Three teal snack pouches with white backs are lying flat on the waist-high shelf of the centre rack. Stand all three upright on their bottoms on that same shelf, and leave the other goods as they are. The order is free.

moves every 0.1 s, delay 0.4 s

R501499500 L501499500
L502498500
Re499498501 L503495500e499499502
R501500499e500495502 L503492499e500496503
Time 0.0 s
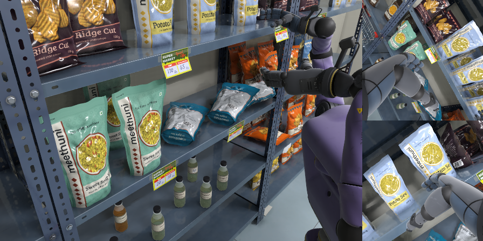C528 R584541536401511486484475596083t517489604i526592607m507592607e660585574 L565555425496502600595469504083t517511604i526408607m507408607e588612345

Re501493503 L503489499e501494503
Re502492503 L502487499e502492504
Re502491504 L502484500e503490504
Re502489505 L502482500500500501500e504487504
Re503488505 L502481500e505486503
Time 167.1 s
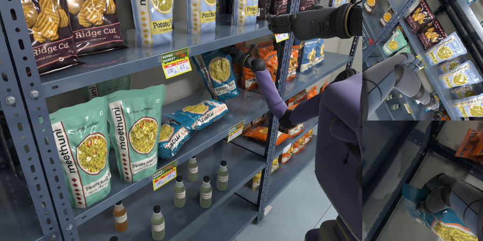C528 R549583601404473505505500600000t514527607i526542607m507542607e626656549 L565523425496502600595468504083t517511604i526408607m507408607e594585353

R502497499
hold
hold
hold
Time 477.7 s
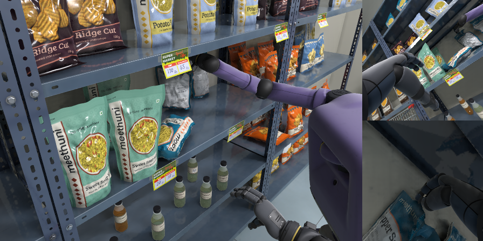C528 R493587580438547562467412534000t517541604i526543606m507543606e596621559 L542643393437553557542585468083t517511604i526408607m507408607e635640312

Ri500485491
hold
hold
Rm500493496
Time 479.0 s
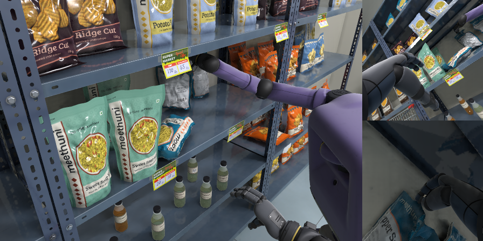C528 R493587580438547562467412534000t517541604i526542605m507542605e596621559 L542643393437553557542585468083t517511604i526408607m507408607e635640312

hold
hold
hold
hold
Rt503522488
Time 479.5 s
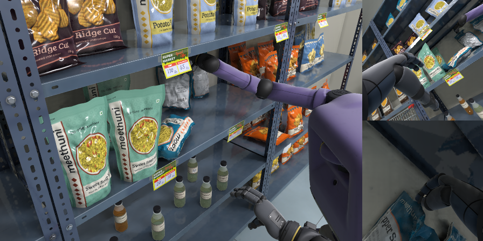C528 R493587580438547562467412534000t517540604i526542605m507542605e596621559 L542643393437553557542585468083t517511604i526408607m507408607e635640312

hold
hold
hold
Rm500494497
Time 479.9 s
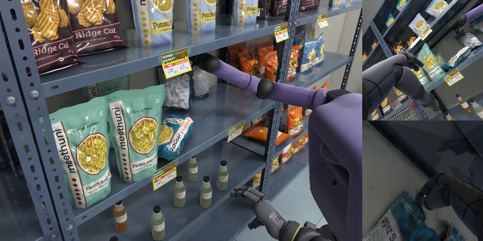C528 R493587580438547562467412534000t517541604i526541605m507541605e596621559 L542643393437553557542585468083t517511604i526408607m507408607e635640312

hold
hold
hold
hold
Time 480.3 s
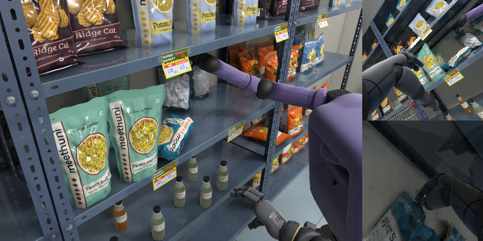C528 R493587580438547562467412534000t517540604i526541605m507541605e596621559 L542643393437553557542585468083t517511604i526408607m507408607e635640312

hold
Rm500494497
hold
R501500500
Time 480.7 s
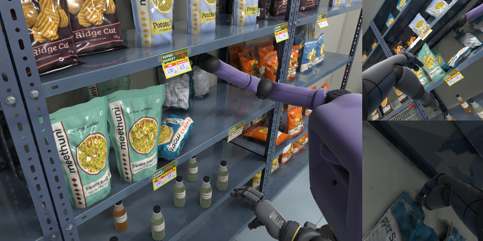C528 R493587580438547562467412534000t517541604i526541605m507541605e596621559 L542643393437553557542585468083t517511604i526408607m507408607e635640312

Rt502514493i500491495m500497498
hold
hold
Rt501510494i500493496m500498499
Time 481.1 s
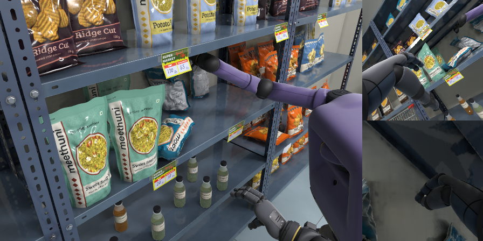C528 R493587580438547562467412534000t517542604i526541605m507541605e596621558 L542643393437553557542585468083t517511604i526408607m507408607e634640312

Rt499505497i500497499m500500501
Rt498499499i500501500m500502501
Rt498497500i500503502m500503502
Rm500503501
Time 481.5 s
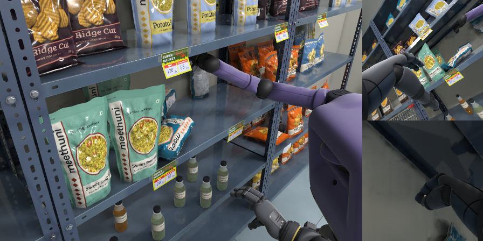C528 R493587580438547562467412534000t517542604i526541605m507541605e596621558 L542643393437553557542585468083t517511604i526408607m507408607e634640312

Rt499497499m500503501
Rt499497500i500502501m500503501
Ri500503501
Rt500497500m500504502
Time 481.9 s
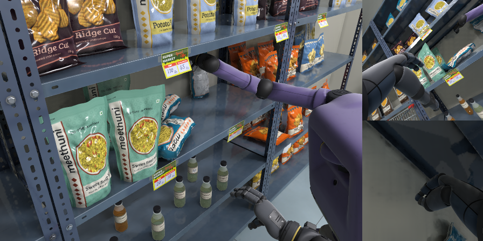C528 R493587580438547562467412534000t517540603i526542606m507542606e596621558 L542643393437553557542585468083t517511604i526408607m507408607e634640312

hold
Rt500496500m500504502
Ri500504502m500505502
hold
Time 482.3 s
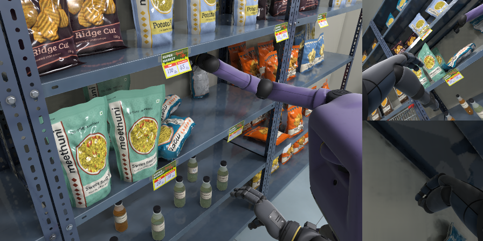C528 R493587580438547562467412534000t517539603i526543606m507543606e596621558 L542643393437553557542585468083t517511604i526408607m507408607e634640312

hold
R501498499500498500500t500502500i500498499m500499500
R501498499500495500500t501513496i500490495m500495498
R501498498500492500500t503522491i500484490m500491495
R500498498500490500500t502519492
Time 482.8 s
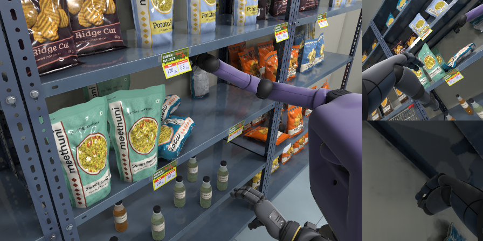C528 R493587580438547562467412534000t517536602i526546607m507546607e596621558 L542643393437553557542585468083t517511604i526408607m507408607e635640312

R499497497500488500500t501510496i500491495m500496498e506498508
R498498497500487500500t500502499i500497499m500499500
R499498498500487500500t499496501i500501501m500502501
R499498498500488500500t499496501
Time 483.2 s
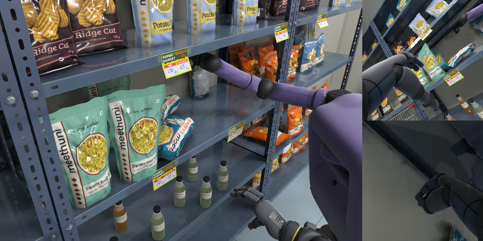C528 R493587579434547558465412531000t517540602i526544607m507544607e597621560 L542643393437553557542585468083t517511604i526408607m507408607e635640312

R499498499500488500500
R499499501500487500500
R498500503500487500500
R498499504500487500500
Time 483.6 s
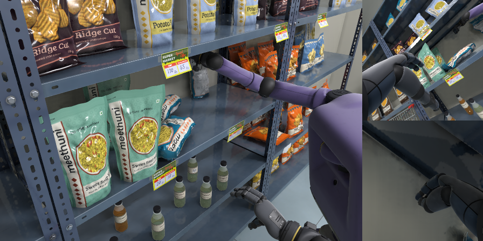C528 R491586578424547545460412524000t517540602i526545607m507545607e601621564 L542643393437553557542585468083t517511604i526408607m507408607e635640312

R497499504499487499500i500499499
R497499505499489499500
R499498504500492500500i500498499
R500498502500494501500
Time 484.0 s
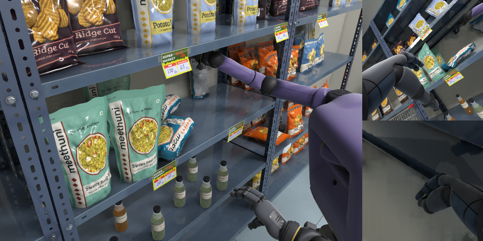C528 R490587577417547530456412516000t516538603i526546607m507546607e604620567 L542643393437553557542585468083t517511604i526408607m507408607e634640312

hold
hold
hold
hold
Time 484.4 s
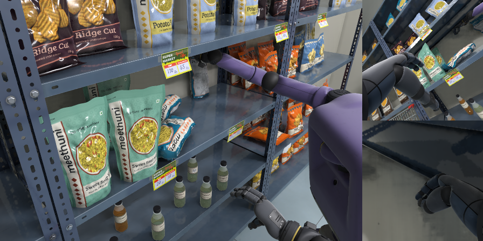C528 R488586579413547516454412509000t516538603i526546607m507546607e605615569 L542643393437553557542585468083t517511604i526408607m507408607e634640312

hold
R502500499
Ri500497499
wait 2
R502507479498498496500t499497501i500500499m500502501
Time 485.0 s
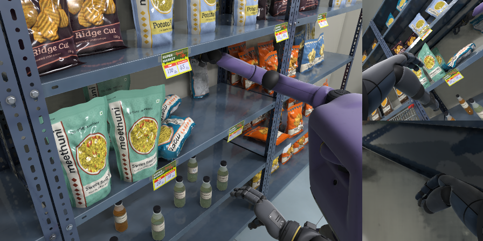C528 R487586579413547513454411507000t516538603i526546607m507546607e606614569 L542643393437553557542585468083t517511604i526408607m507408607e634640312

R503515459496496492500t499486502i500510501m500510501e500505500
R504518451495496491500t499475502i500516501m500521502
R505518452496497492500t500474501i500518500m500522500
R505520452496497493500i500516499m500515499
R505519452497498493500t501492500m500509499
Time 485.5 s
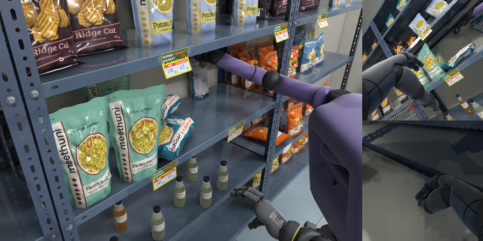C528 R488588576414549512452413508000t516538603i526546607m507546607e606615569 L542642393437553557542585468083t517511604i526408607m507408607e635640312

R505519452498499494500i500504499
R505518452498499495500
R506519452498500495500e488507487
R506519452499501496500e487507485
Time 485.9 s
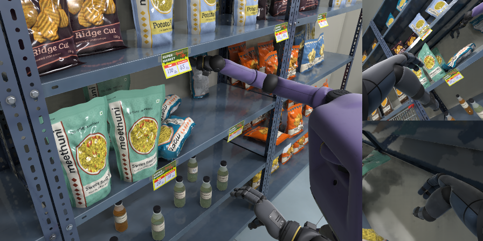C528 R489597554420559504441420511037t516513605i526566608m507566608e605619569 L542643393437553557542585468083t517511604i526408607m507408607e634640312

R506519452500501497500t500501500i500499499m500499499e485509482
R506520452500502498500e484511479
R507520453501503499500t500501501e484510477
R508519453501504499500
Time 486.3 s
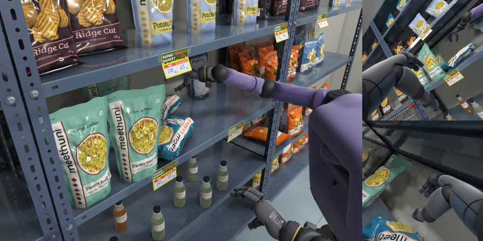C528 R491606533425566501434426513044t516510605i526570607m507570607e601623564 L542643393437553557542585468083t517511604i526408607m507408607e634640312

R508519452501505500500
R508520452502505501500
R508519452503506502500
R509519453503507503500e485510459
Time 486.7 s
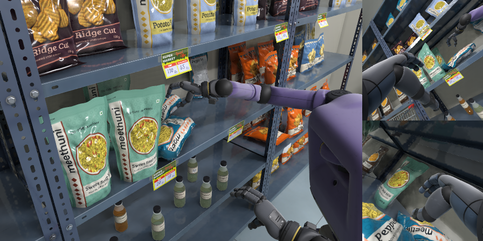C528 R493615513428569504432428515042t516511605i526569606m507569606e594627556 L542643393437553557542585468083t517511604i526408607m507408607e634640311

R509520452504509504500e486509455
R509520452505510506500e488509449
R509521452505512507500e492510443
R510518457505512508500e496509443
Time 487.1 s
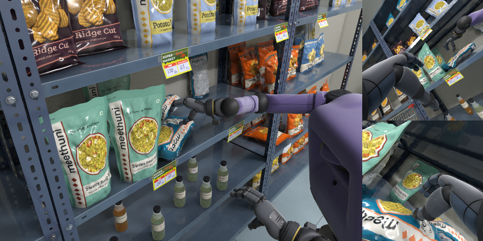C528 R496624492428568512434427518042t516511606i526569606m507569606e587633542 L542643393437553557542585468083t517511604i526408607m507408607e634640312

R508510473503508505500
R503502492
hold
hold
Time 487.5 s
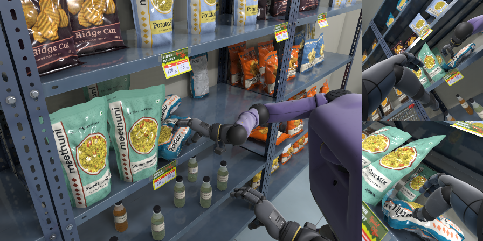C528 R499634471426561527443421523042t516511606i526569606m507569606e582637520 L542643393437553557542585468083t517511604i526408607m507408607e635640312

hold
hold
R501498502
R501498503
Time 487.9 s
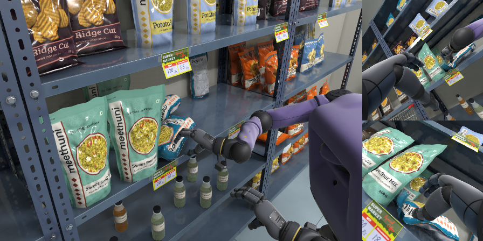C528 R501637464426557534448418525042t516511606i526569606m507569606e582638511 L542643393437553557542585468083t517511604i526408607m507408607e634640312

hold
hold
hold
R496497506500500499500t500512499i500488500m500488500
R491495511499499498500
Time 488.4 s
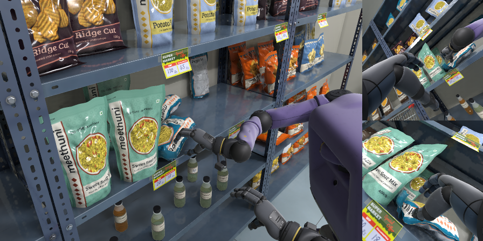C528 R500637464426558534448418524042t516511606i526569606m507569606e582638511 L542643393437553557542585468083t517511604i526408607m507408607e635640312

R485493517498499496500t500512500i500488500m500488500
R480491522497499495500t501502500i500499500m500499500
R478492523497498494500t501510498i500494498m500497499
R479495521498498494500t500503500i500498500m500498500
R480500518498498495500t500504499i500496499m500498500
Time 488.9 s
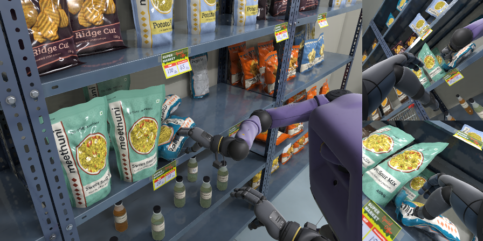C528 R498636466426559534446419524026t516519606i526561606m507561606e582638513 L542643393437553557542585468083t517511604i526408607m507408607e634640312

R481506513498497495500t501511496i500490497m500495499
R483512509498497496500t500503499i500498499m500499500
R487515506498498497500t501508498i500494498m500498500e499499494
R492517504499499497500t499493503i500504502m500504502
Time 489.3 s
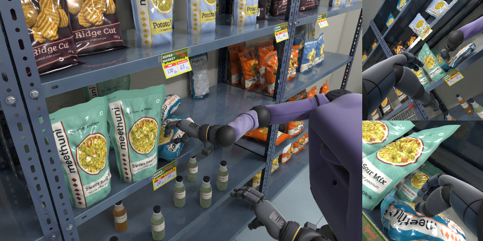C528 R489634475431566530439425526012t517527605i526555606m507555606e581635516 L542643393437553557542585468083t517511604i526408607m507408607e635640312

R496516503499500497500t499492503
R498516502499500497500t498488503
R500515503499500498500t498487503
R503512507t498487503
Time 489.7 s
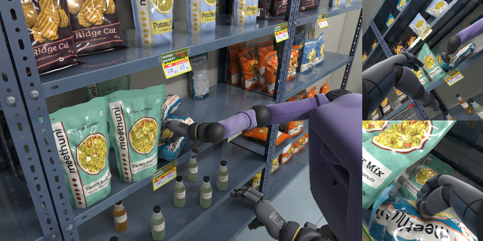C528 R481640479435571525433430526002t518533603i526551605m507551605e581634515 L542643393437553557542585468083t517511604i526408607m507408607e635640312

R507510510t498486503
R511509514t498485503
R514509519
R516508523500501498500t497484502
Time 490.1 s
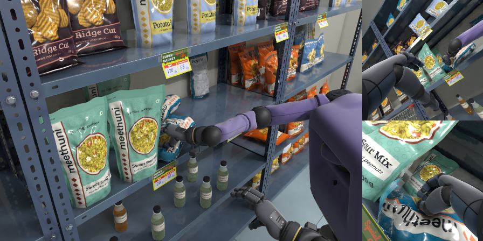C528 R480645479437574524431432526007t518532604i526555607m507555607e581635514 L542643393437553557542585468083t517511604i526408607m507408607e634640312

R519508525
R521508527t496484502e509507532
R523508529t496483502
R524508530
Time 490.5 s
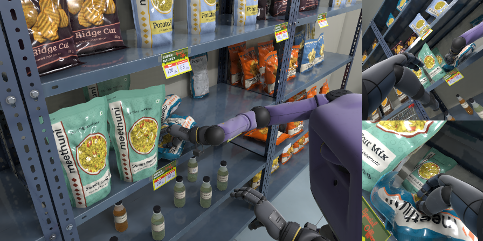C528 R483646483436573523431432526009t518530605i526555607m507555607e582638521 L542643393437553557542585468083t517511604i526408607m507408607e634640312

R524508530t496483502
R524508530
R524508530t496483501
R524508530t497483501
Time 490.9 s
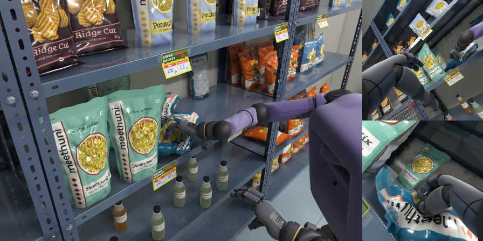C528 R492646492436574523431432526011t517528605i526555607m507555607e586640534 L542643393437553557542585468083t517511604i526408607m507408607e634640312

R523508529e518501528
R518508524
R513508517t496485501
R508508510
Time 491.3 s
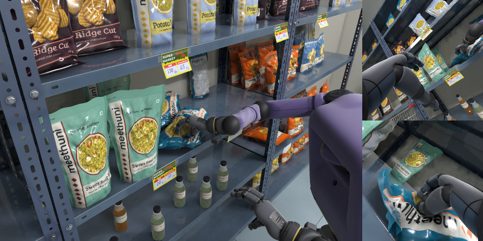C528 R501646503436573523431432526013t517526606i526555607m507555607e592642547 L542643393437553557542585468083t517511604i526408607m507408607e634640312

R504508506500500498500
Rt496486501
R502507504
Rt496487501
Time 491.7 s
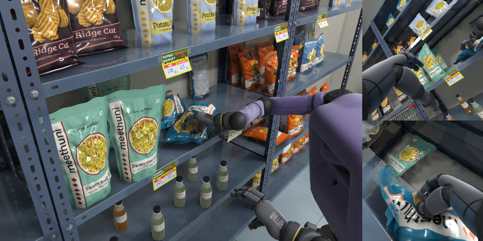C528 R509646511436573524432432526014t517525606i526554607m507554607e598642556 L542643393437553557542585468083t517511604i526408607m507408607e634640312

hold
hold
hold
Rt496488501
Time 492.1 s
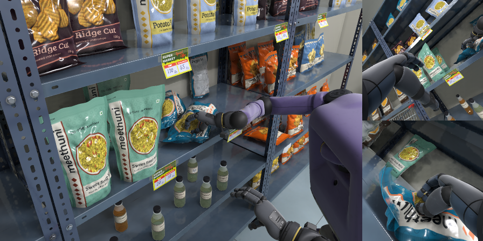C528 R509646512437574523431433526014t517525606i526554607m507554607e599642557 L542643393437553557542585468083t517511604i526408607m507408607e634640312

hold
hold
hold
Rm500500499
Rt497488501
Rt497489501
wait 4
Rm500499500
hold
Rt497490500
hold
Rt497489501
Rt498492501i500499500
Rt500501500i500497499m500498499
Rt500506499i500494498m500497499
Rt500506499
hold
Rt499500500
Rt499497501i500496499
Rt499495502i500498500
Rt499494502i500499500
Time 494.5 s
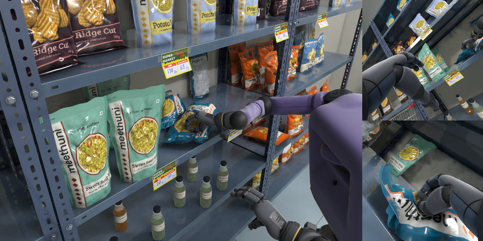C528 R509646512437574523431433526005t518533604i526554606m507554606e599642557 L542643393437553557542585468083t517511604i526408607m507408607e634640312

Rt499494502m500500501
Rt499494502
Ri500500501
hold
hold
Ri500499500
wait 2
R500490502
R499475499t498491502i500502500m500503500
R500461495500501500500t498486502i500510501m500510501
R502454491t499484501i500515500m500513500e487479491
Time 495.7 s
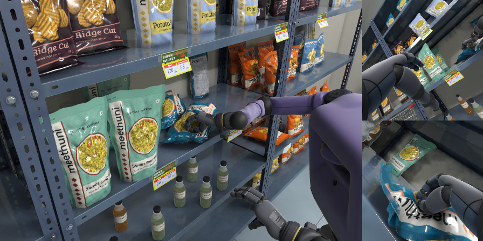C528 R509646512437574523431433526002t518534604i526552606m507552606e599642557 L542643393437553557542585468083t517511604i526408607m507408607e634640312

R505455485t500488500i500514500m500513500e486478488
R506464482e487483485
R504479488m500504500
hold
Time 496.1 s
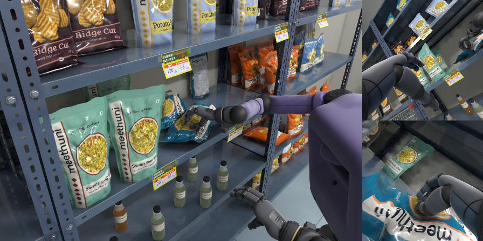C528 R509638511438575524430434527014t517524606i526554607m507554607e596639555 L542643393437553557542585468083t517511604i526408607m507408607e634640312

R501499501
hold
hold
hold
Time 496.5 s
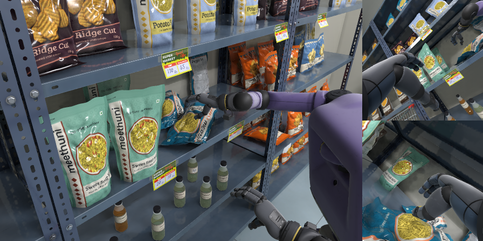C528 R510623505438575524430433527039t517513606i526568607m507568607e591631551 L542642393437553557542585468083t517511604i526408607m507408607e634640312

hold
hold
hold
R499499498501492497500t500499500i500501500m500501500
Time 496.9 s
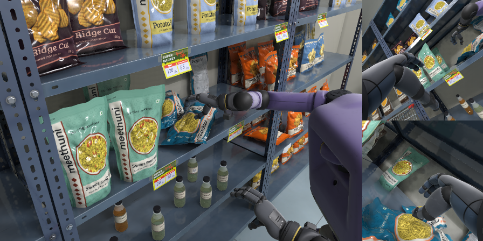C528 R510623505438575524430433527040t517513606i526568607m507568607e591631551 L542643393437553557542585468083t517511604i526408607m507408607e634640312

R496499495502485493500t500492500i500508500m500508500
R495500495503482491500
R495501495503482491500i500506500m500506500
R495502495502482491500
R495502494502481491500
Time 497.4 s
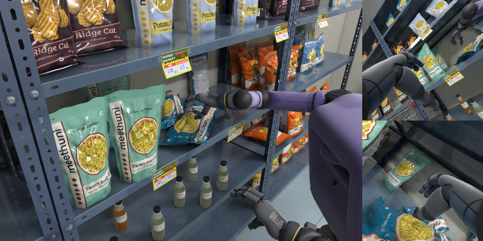C528 R509623504438576520426435520041t517512606i526568607m507568607e592631551 L542643393437553557542585468083t517511604i526408607m507408607e634640312

R495502494502482492500
R495503494502482492500
R495505494502482491500
R494505494503482491500
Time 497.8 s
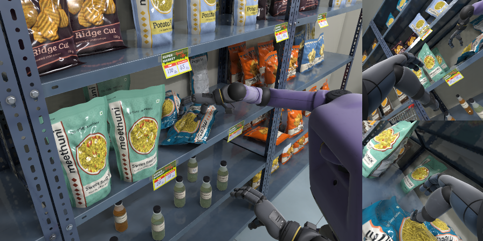C528 R507624501446584507416446496055t517505606i526575607m507575607e594629555 L542643393437553557542585468083t517511604i526408607m507408607e634640312

R494506494503482491500
R495507494502482491500
R495508494502481492500
R494508494503482492500
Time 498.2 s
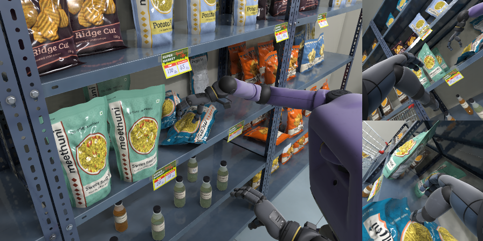C528 R504626498457590496414458470055t517505606i526575607m507575607e594626555 L542643393437553557542585468083t517511604i526408607m507408607e634640312

R494509494503482491500
R494510494503482491500
R494510494503483492500
R495509494503484493500
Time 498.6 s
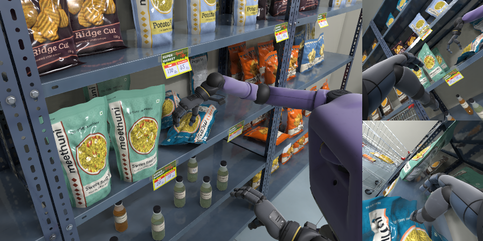C528 R502630495471595489422470446055t517505606i526575607m507575607e591624551 L542643393437553557542585468083t517511604i526408607m507408607e634640312

R498506496502489495500
hold
R502499502500499500500
hold
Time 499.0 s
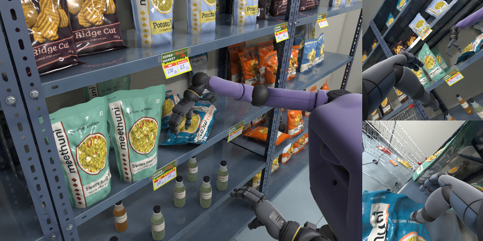C528 R499636491487598487436482426055t517505606i526575607m507575607e585621539 L542643393437553557542585468083t517511604i526408607m507408607e634640312

hold
hold
R502499500
hold
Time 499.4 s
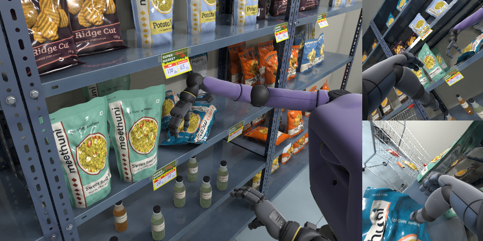C528 R498637491491599487441484421055t517505606i526575607m507575607e583618532 L542643393437553557542585468083t517511604i526408607m507408607e635640312

R503500500
hold
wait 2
R499509497501500500500t500504500i500495500m500495500
R497520494501500499500
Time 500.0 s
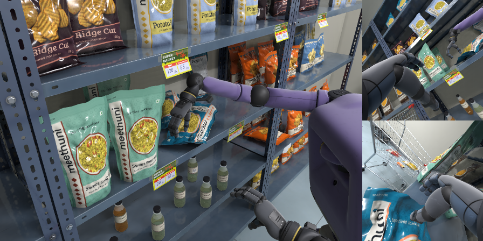C528 R499637490491599487441484421055t517505606i526575607m507575607e583618532 L542643393437553557542585468083t517511604i526408607m507408607e635640312

R499523495501500499500i500495500m500495500
R501520499t500503500
R502515501t500501500
R502511501t500508499i500494498m500496499
R502506501t500501500i500497500m500498500
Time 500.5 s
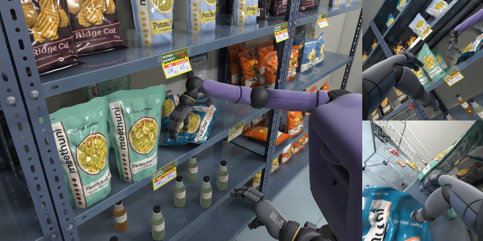C528 R497642489491599488441485421050t517507606i526572607m507572607e582620530 L542643393437553557542585468083t517511604i526408607m507408607e635640312

Ri500501500m500501500
Ri500502500m500502500
Rt500498500
hold
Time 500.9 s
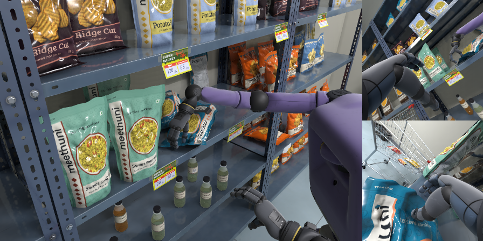C528 R497649489492599489441486421043t517511606i526569607m507569607e582624530 L542643393437553557542585468083t517511604i526408607m507408607e635640312

hold
hold
R503499502t500505500i500495500m500495500
R504499503
R504500503t500505500
